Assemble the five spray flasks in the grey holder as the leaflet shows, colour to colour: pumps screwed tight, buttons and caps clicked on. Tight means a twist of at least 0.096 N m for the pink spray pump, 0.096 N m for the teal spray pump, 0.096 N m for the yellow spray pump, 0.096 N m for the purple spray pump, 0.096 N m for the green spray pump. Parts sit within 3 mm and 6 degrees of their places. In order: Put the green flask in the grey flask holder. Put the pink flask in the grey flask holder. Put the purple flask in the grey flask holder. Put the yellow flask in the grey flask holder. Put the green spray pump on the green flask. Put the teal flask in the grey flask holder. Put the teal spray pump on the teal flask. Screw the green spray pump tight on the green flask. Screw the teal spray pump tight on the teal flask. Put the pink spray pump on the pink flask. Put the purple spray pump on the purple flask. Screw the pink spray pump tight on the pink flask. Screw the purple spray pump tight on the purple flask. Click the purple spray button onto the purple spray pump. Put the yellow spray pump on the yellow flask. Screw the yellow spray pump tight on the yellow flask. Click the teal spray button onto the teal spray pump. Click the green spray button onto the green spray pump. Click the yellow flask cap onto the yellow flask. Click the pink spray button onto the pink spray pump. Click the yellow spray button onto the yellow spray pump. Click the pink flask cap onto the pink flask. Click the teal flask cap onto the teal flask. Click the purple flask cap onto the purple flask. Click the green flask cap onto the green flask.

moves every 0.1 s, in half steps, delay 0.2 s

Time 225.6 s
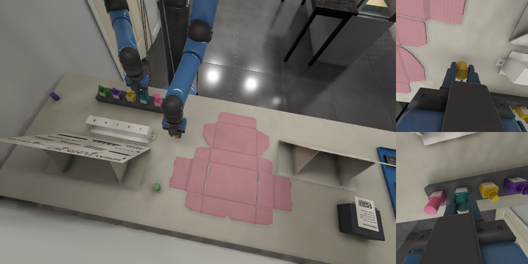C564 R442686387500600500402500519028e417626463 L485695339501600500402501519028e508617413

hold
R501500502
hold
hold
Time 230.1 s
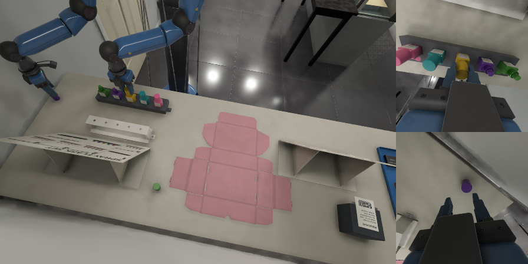C564 R330691394500600500444500583050e388619448 L425683390500600500402500519028e492620433

R482510503 L500508500
R464522505 L500518500
R470542505 L500518500
R485558501 L500512500
R496550501 L500510500
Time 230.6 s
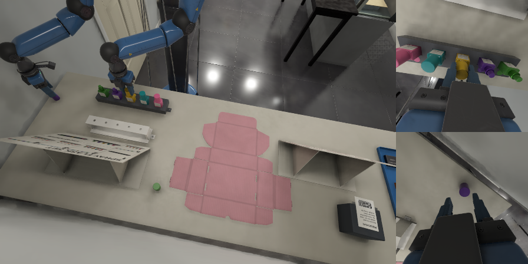C564 R327694395500600500444500583050e385618446 L425685391500600500402500519028e492620433

R498532501 L501514502
R500516500 L503514501
R500506500500500500469
R499502498 L503508501
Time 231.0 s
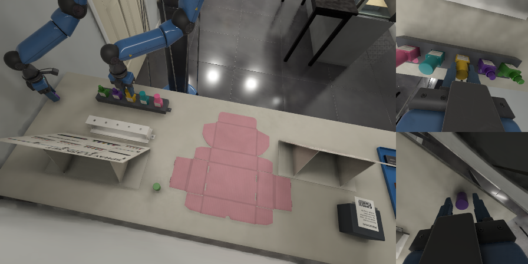C564 R325704395500600500444500583050e381615443 L425686390500600500402500519028e492620433

L503502501
L501496502
L501492502
hold
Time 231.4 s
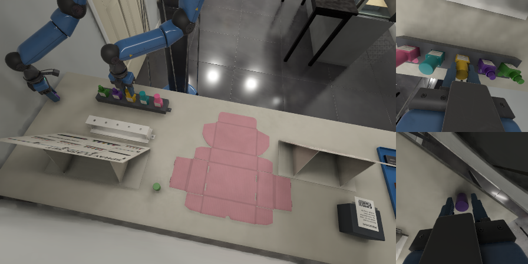C564 R325705395500600500444500583036e381615443 L425686390500600500402500519028e492620433

hold
L500498500
hold
L500498500
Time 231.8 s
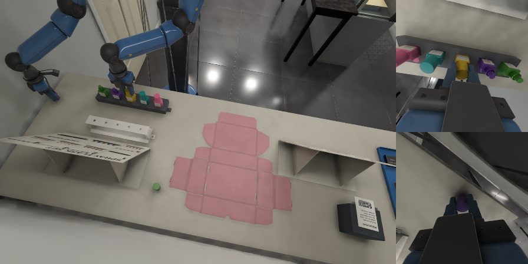C564 R325705395500600500444500583028e381615443 L425686391500600500402500519028e492620433

R500496500
R500480500
R501462502
R501454502
R501458502
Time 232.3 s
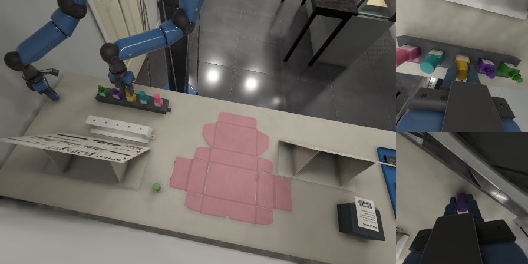C564 R324702395500600500444500583028e382616444 L425685391500600500402500519028e492620433

R500474500
hold
hold
hold
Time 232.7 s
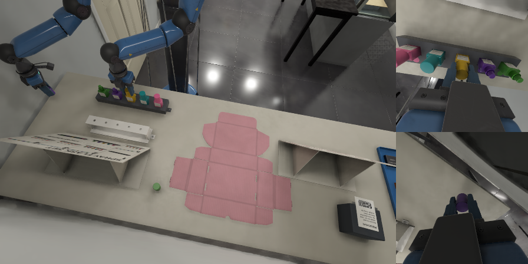C564 R325695395500600500444500583028e384617445 L425685391500600500402500519028e492620433

L500502500
L500506500500500500518
hold
hold
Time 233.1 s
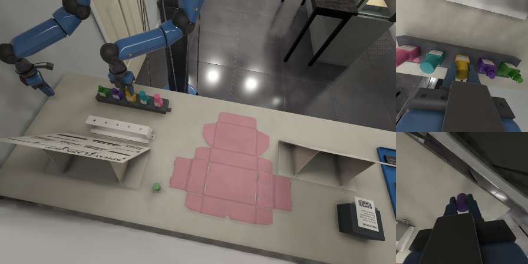C564 R324695395500600500444500583028e384617445 L425686391500600500402500519028e492620433

hold
hold
hold
hold
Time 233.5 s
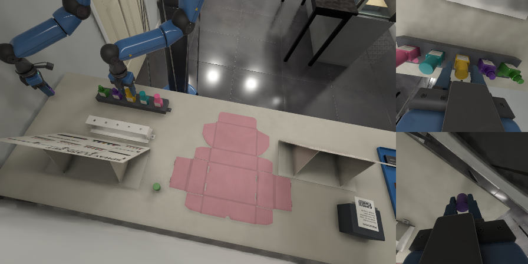C564 R324695395500600500444500583028e384617445 L425686390500600500402500519046e492620433

hold
R512492504500490500500 L503478501
R524482508500478500500 L504454500
R540470515500466500500 L515428501500498500500
R555460522500452500500 L535412502500496500504
R574450525500436500500 L567424502500494500500
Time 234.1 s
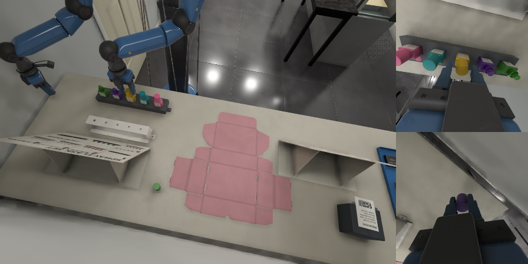C564 R328692396500600500435500576028e389620449 L425679390500600500402500519046e494621434

R586440529500426500500 L600448502502490499500
R592436533502420499500 L619472503501488497500
R595434534502416499500 L626490505499486498500
R591436531501418497500 L628498504500486500500
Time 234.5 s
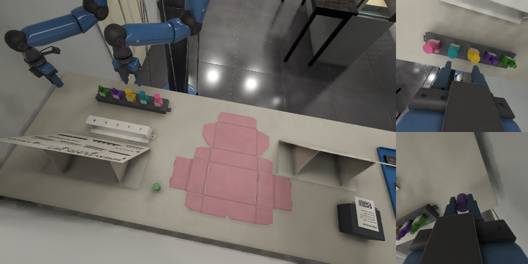C564 R344680402499600499406500535028e403625460 L442665391500600500401500513050e506624439

R584442530501424497500 L630498504502486499500
R569452525501436497500 L628498504501486497500
R555462520501450497500 L628498504499486498500
R537474512500466500500 L628498504499486498500
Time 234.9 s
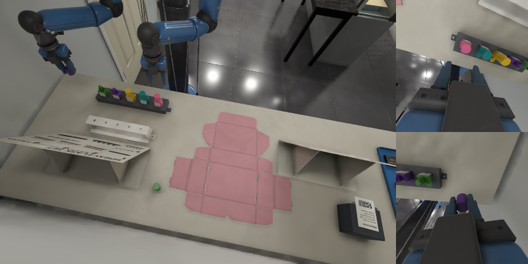C564 R361668408500600500401500483028e412626468 L466664391499600500400499504050e518626448

R522486507500480500500 L630500504499486498500
R510494505 L630500504499488498500
R503498501 L627498502499488496500
L627498502500486496500
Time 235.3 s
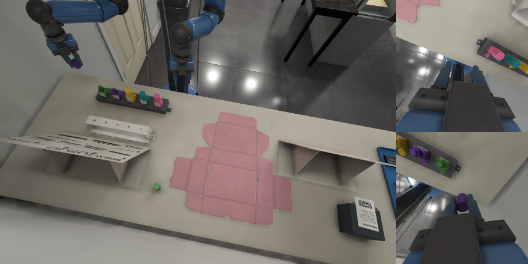C564 R370662411500600500410500456028e415626473 L498663392499600500400499492050e525625465

L630498504501486497500
R500500500500498500500 L630498504499486498500
L630498504499486498500
R500500500500500500500 L629498502501486497500
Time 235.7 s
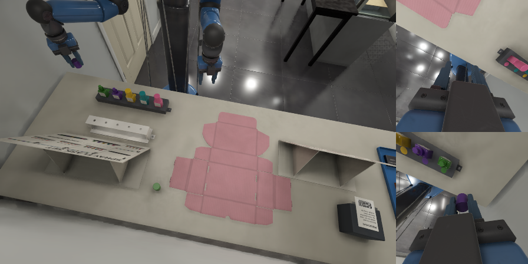C564 R370662411500600500410500456028e415626473 L526662392499600500402499482050e517625468

L629498502500486496500
L619498503500488496500
L604498503501490497500
L575498501501492497500
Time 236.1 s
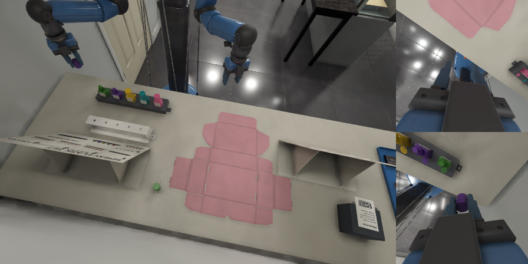C564 R370662411500600500410500456028e415626473 L553662392499600500404499472050e516626458

L546500502
L522500502499498498500
hold
hold
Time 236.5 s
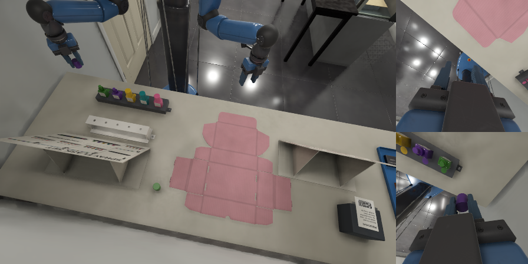C564 R371662411500600500410500456028e415626473 L567662393500600500405500468050e519626452

hold
hold
B500501495
B501502487
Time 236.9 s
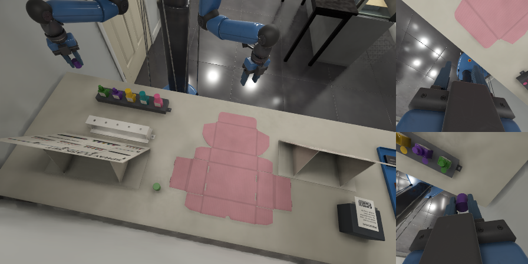C564 R370662411500600500410500456028e415626473 L567662393500600500405500468050e519626452

B502504478
B502506469
B502507460
B503508452
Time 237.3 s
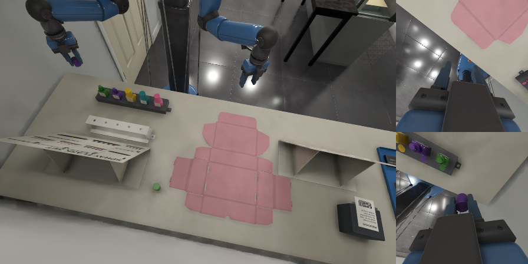C564 R368662415500600500408500460028e416626475 L564662388500600500404500472050e519626448

B504509445
B504510439
B505511433
B505512428
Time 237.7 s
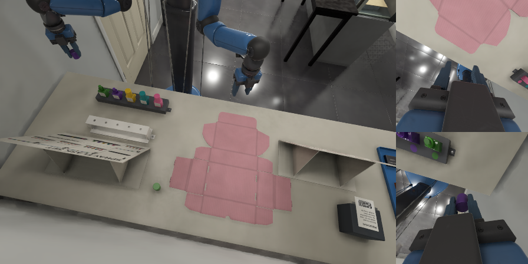C564 R363662430500600500403500475028e420626482 L552662372500600500401500487050e516626439

B506512425
B506513422
B506513420
B505513419
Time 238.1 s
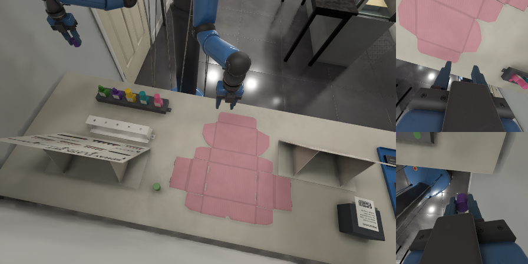C564 R359662451500600500400500497028e426626490 L530662353500600500400500510050e510626426

B506513420
B506513422
B505512425
B504511428
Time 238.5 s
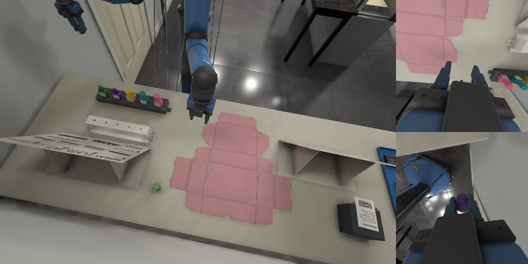C564 R360662476500600500402500521028e435626497 L503662339500600500406500534050e501626414

B505511434
B505510439
B504509446
B503508453
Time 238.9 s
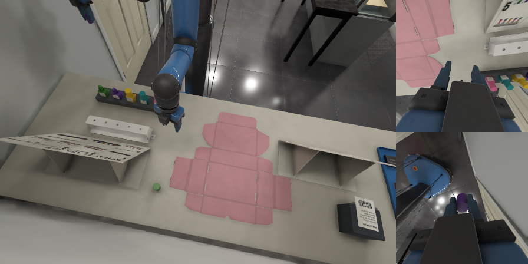C564 R366662496500600500409500541028e443626501 L476662332500600500415500553050e491626407

B502507461
B502505469
B501503478
B501502488
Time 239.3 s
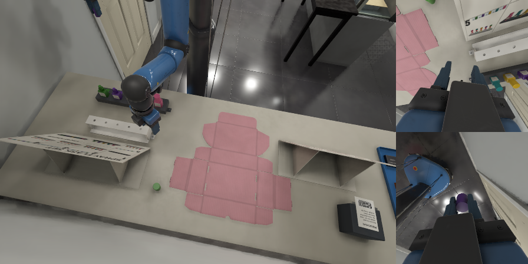C564 R372662509500600500415500553028e448626503 L459662331500600500423500564050e484626403

hold
hold
hold
R507502480 L509504484500498500500
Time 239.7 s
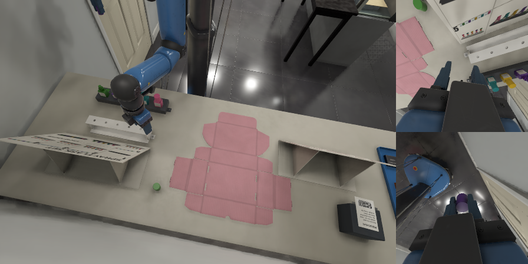C564 R373662511500600500417500556028e449626503 L455662331500600500425500566050e483626402

R514504454 L519510465500494500500
R524506422 L530518439500490500500
R531508396 L541524416500486500500
R536512381 L542530398500484500500
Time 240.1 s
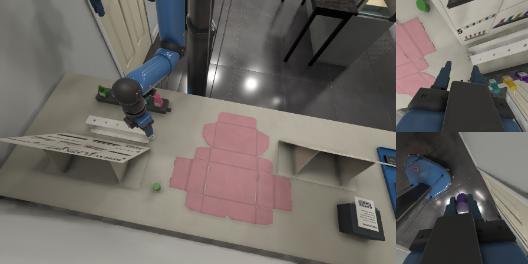C564 R375663505500600500417500556028e453626503 L457663326500600500423500564050e481626397

R537512374 L539532391500484500500
R539512374 L532530387499484498500
R539514374 L519532388499482498500
R537514374 L502538400500484500500
